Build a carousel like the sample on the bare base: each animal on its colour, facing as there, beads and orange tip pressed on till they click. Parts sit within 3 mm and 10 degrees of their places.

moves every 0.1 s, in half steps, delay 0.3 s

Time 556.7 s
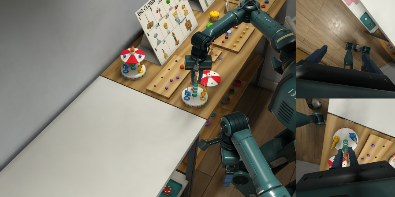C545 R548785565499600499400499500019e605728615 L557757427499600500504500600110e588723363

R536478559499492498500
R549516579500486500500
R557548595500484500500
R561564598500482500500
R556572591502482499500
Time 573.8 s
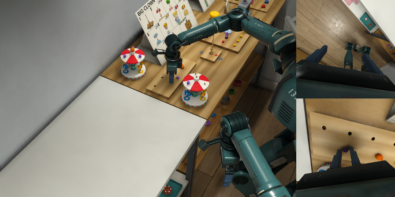C545 R523809591500600500510500600026e593735608 L557757427499600500504500600110e588722363

hold
hold
hold
hold
hold
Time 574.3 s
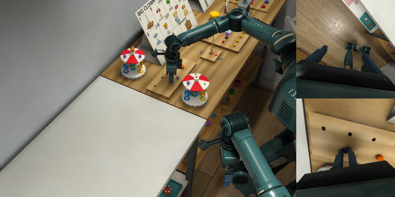C545 R522810591500600500510500600013e593736608 L557757427499600500504500600110e588722363

R500490500
R501474497500502500500
R506446489500504500500
R519422477500508500500
R543408462500520500500
R565404449500530500500
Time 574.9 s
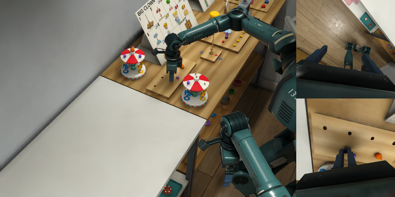C545 R523806591500600500511500599012e593735608 L557757428499600500504500600110e588722363

R577412435499534498500
R581420425499534498500
R589432417499534498500
R596446418499534498500
R588484430499526498500
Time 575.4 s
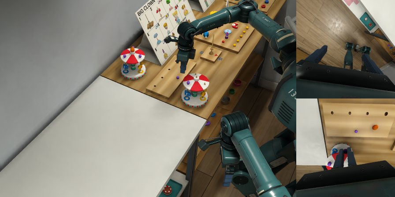C545 R539781576499600501535500594012e603727614 L557757427499600500504500600110e588722363

R571522446499518498500e512500503
R538542471e505504502
R511540489
R499528498
R498514501
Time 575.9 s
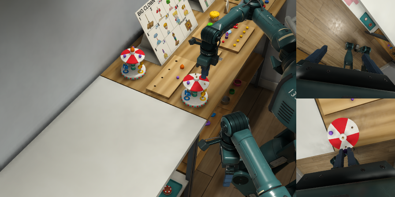C545 R557779560499600501553499585012e608726616 L557757428499600500504500600110e588722363

hold
hold
R500500500
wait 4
R498504501
R499506503
R498512501
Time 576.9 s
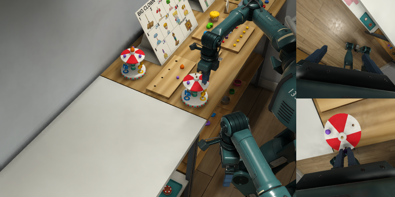C545 R557783560500600501553500585012e608727616 L557757427499600500504500600110e588722363

R500514500
hold
R502504499
hold
hold
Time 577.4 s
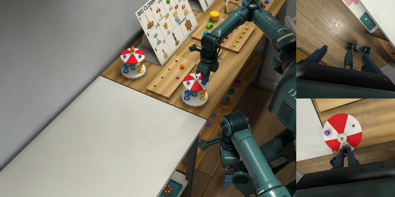C545 R557785560500600501553500585012e608728616 L557757427499600500504500600110e588722363

R498508501
R497516503
hold
R501512502
hold
hold
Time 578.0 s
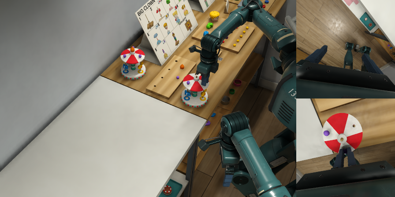C545 R557786560499600501553500585012e608728616 L557757427499600500504500600110e588722363

R501508502
R501504502499500498515
R500504500499500498510
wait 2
R500496500
R500486500
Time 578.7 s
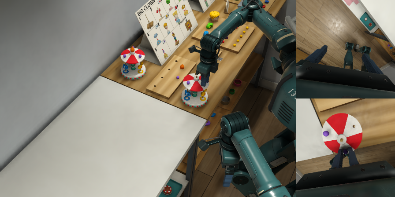C545 R557787560500600500553500585022e607728616 L557757428499600500504500600110e588722363

R499472503500502500504
R493448509
R484434524500502500500
R459456552500506500500
R437494577500510500500
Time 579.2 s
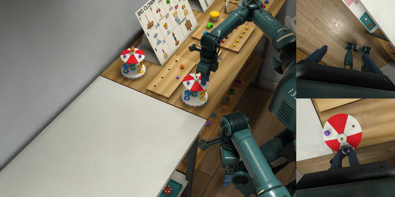C545 R557782561500600500553500585026e608727616 L557757427499600500504500600110e588722363

R432532587500512500500
R438552585500512500500
R443564581500512500500
R446568577501512502500e485508495
R452570566503510501500
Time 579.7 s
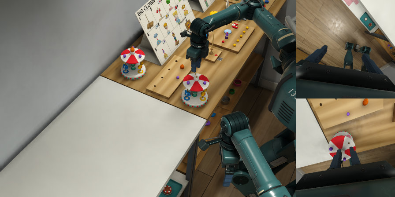C545 R544779577500600500559500581026e608727616 L556757428499600500504500600110e588722363

R460568554503508501500
R472564531
R485554515501502502500
R493540503
R496524502
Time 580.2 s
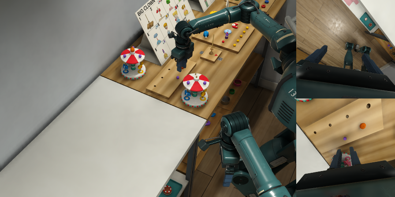C545 R532796594501600500566500575026e603731614 L557757427499600500504500600110e588722363

R497510499
hold
hold
hold
R499516503
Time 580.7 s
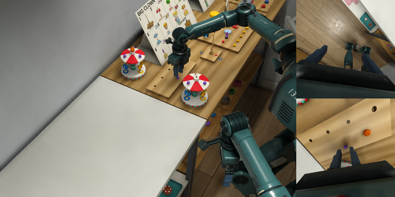C545 R530803595500600500567500575026e602732613 L557757427499600500504500600110e588722363

R498532505
R498536505
R498526501
R500516500
R500506500
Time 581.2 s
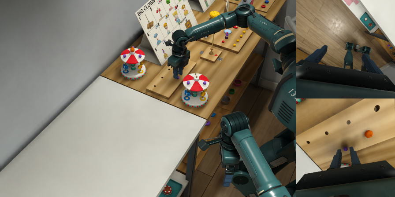C545 R530807596500600500567500575026e601733613 L557757428499600500504500600110e588722363

hold
R500498500500500500474
hold
hold
hold
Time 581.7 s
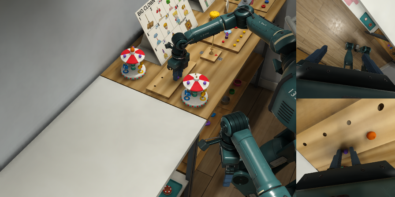C545 R530810596500600500567500575022e600735612 L557757427499600500504500600110e588722363

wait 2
R499492498
R501480497500502500500
R508454492500512500500
R516430487500528500500
R531414470500554500500
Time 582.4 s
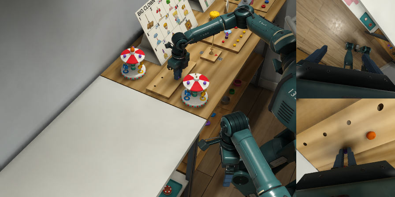C545 R530809596500600500567500575012e600734612 L557757428499600500504500600110e588722363

R543412454500576500500
R551418441499588498500
R554430438499586498500
R552446439499566498500e516482508
R547466446499542498500
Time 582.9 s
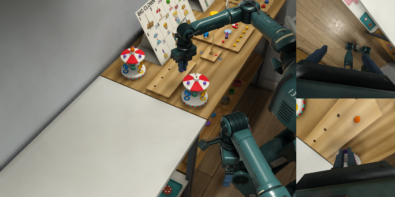C545 R536792590499600501589500546012e607730615 L557757427499600500504500600110e588722363

R530494468499520498500
R512518488
R503522501
R499512503
R499504503
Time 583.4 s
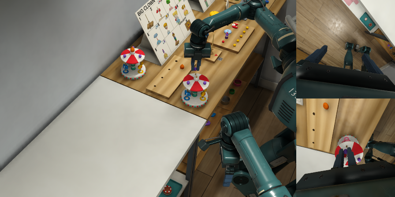C545 R548780576500600501600500497012e611726617 L557757427499600501504500600110e588722363

hold
R500500500500502500500
hold
hold
R500500500
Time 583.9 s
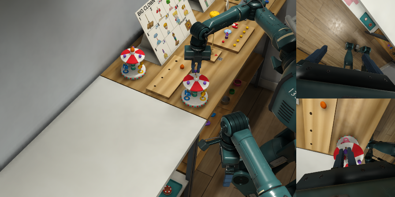C545 R548783576500600500600500497012e611727617 L557757427499600500504500600110e588722363

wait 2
R503502501
R503506503
R505512502
R502514499
R501510497
hold
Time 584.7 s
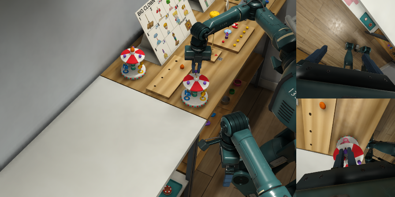C545 R548784576500600500600500496012e612727617 L557757427499600500504500600110e588722363

hold
hold
R501508502
R502514504
R502512504
hold
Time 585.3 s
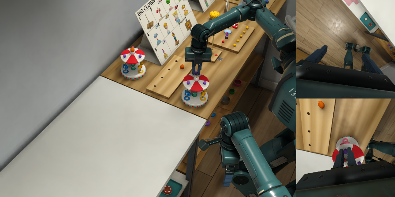C545 R549786576500600500600500496012e612728617 L557757427499600500504500600110e588722363

hold
R501502502
R501494502
R500492500
hold
hold
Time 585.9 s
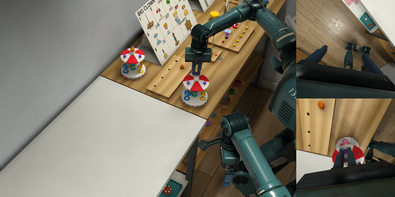C545 R549786577500600500600500496012e612728617 L557757427499600500504500600110e588722363

hold
hold
R500510500
R500518500
R500516500
hold
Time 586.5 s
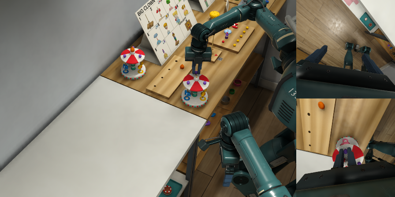C545 R549785577500600500600500496012e612728617 L557757427499600500504500600110e588722363

hold
R503508501
R503504501500500500514
R501504502500500500510
hold
hold
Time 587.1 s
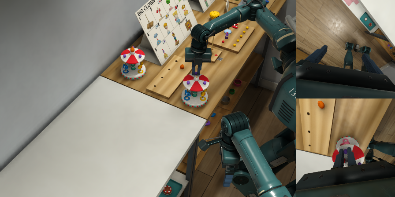C545 R549786576500600500600500496012e612728617 L557757427499600501504500600110e588722363

R500498500
R500488500
R498478505500500500511
R487478531
R476488562500498500500
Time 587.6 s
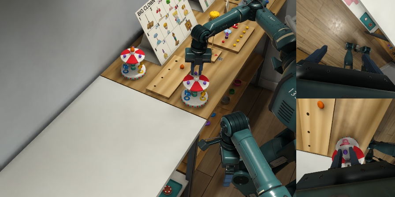C545 R549786577500600500600500496022e612728617 L557757427499600500504500600110e588722363

R469502587
R466516599500496500500
R466524605500496500500
R467530603500496500500
R470542589
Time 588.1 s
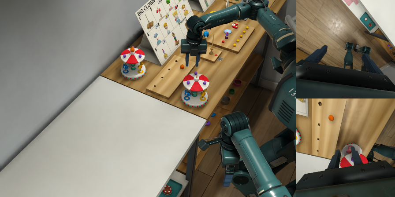C545 R543784593500600500600500498033e614728618 L557757428499600500504500600110e588722363

R474552572503498501500
R484552546503498501500e483506496
R493544525e490500498
R497532508e495504498
R498522501
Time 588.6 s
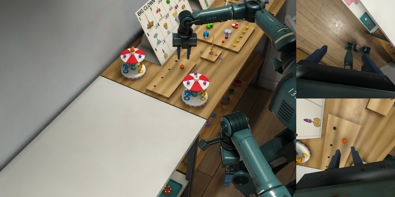C545 R536795614501600500600499500033e611730617 L557757428499600500504500600110e588722363

R500512500
hold
R502502499
hold
R500500500
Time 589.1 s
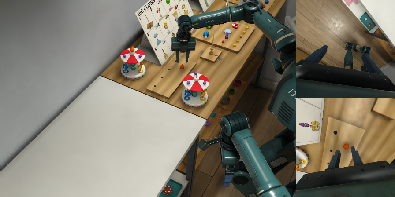C545 R536800615500600500600500500033e610731616 L557757428499600500504500600110e588722363

hold
R500500500
R501510497
R503522497
R503534497
R501538497
R501532497
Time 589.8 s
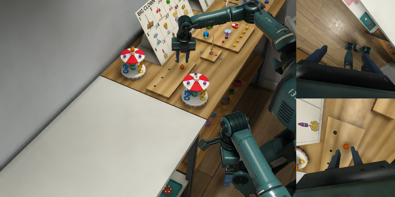C545 R536801615500600501600500500033e610731616 L557757427499600500504500600110e588722363

R500522500
R500512500
hold
hold
R500498500500500500467
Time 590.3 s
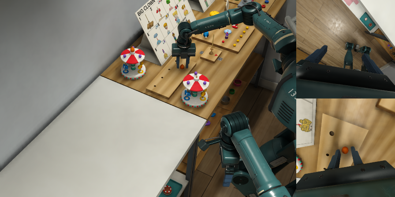C545 R537809614500600501600500500033e609733616 L557757427499600500504500600110e588722363

hold
R500500500
hold
hold
hold
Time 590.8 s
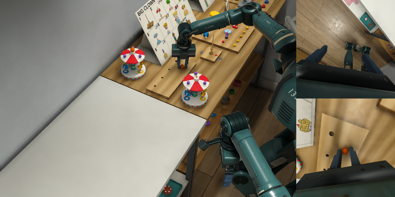C545 R537809614500600501600500500021e609733616 L557757427499600500504500600110e588722363

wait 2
R502490499
R502476495
R506450478
R514428455
R522416428
R526412407
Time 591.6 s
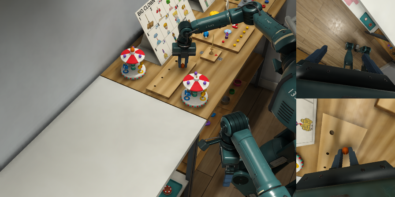C545 R537806613500600501600500500019e609732616 L557757428499600500504500600110e588722363

R526416396
R526420391
R527426389
R527432389e471480488
R527452395e464480487
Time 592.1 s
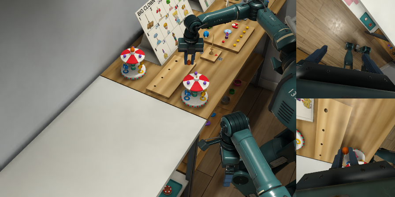C545 R542784592499600501600501500019e614728617 L557757427499600500504500600110e588722363

R524476412
R515508448
R504528479
R498528496
R497514499
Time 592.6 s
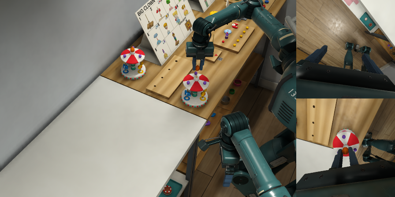C545 R549772567500600501600500500019e607724615 L557757427499600500504500600110e588722363

R497504499
hold
hold
hold
hold
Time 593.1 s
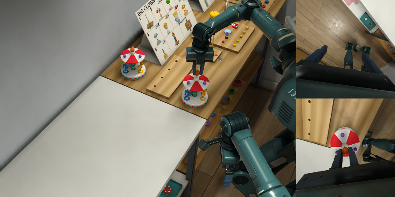C545 R549776566500600501600500500019e605725615 L557757427499600500504500600110e588722363

hold
hold
R498504501
R496508500
R495512498
R497512497
R499508498
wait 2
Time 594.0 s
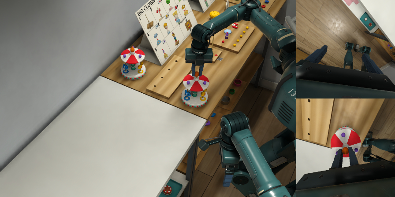C545 R548779565500600501600500500019e604726614 L557757427499600500504500600110e588722363

R498512501
R498520501
R500516500
hold
hold
hold
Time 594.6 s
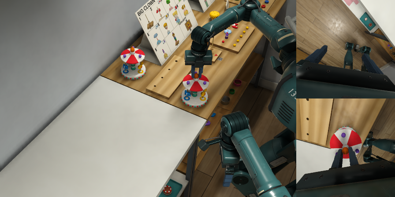C545 R548781565500600501600500500019e604727614 L557757427499600500504500600110e588722363

R501504502
R501500502500500500515
R501500502500500500514
hold
hold
R500496500
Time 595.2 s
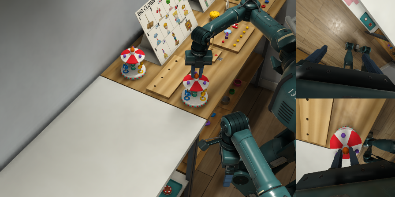C545 R548781565500600501600500500026e605727614 L557757427499600500504500600110e588722363

R499476498
R497454499500500500537
R499436498
R503424497
R523422488
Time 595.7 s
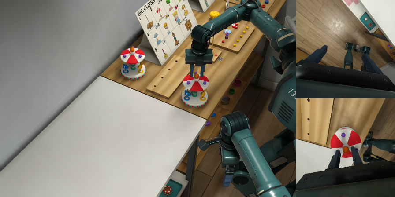C545 R548778565500600501600500500033e605726614 L557757428499600500504500600110e588722363

R542428480
R547448478
R537468480
R521488489
hold
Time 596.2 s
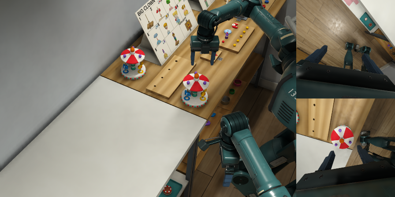C545 R553759562500600501600500500070e604722614 L557757427499600500504500600110e588722363

R502500499
R500500500
hold
hold
hold
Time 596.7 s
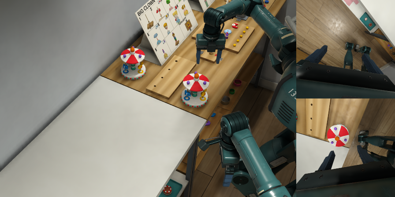C545 R557756560500600501600500500070e605721614 L557757428499600500504500600110e588722363

hold
hold
hold
hold
hold
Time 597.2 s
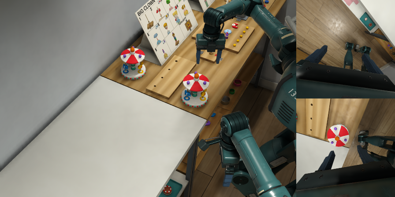C545 R557756560500600501600500500070e605721614 L557757427499600500504500600110e588722363

done
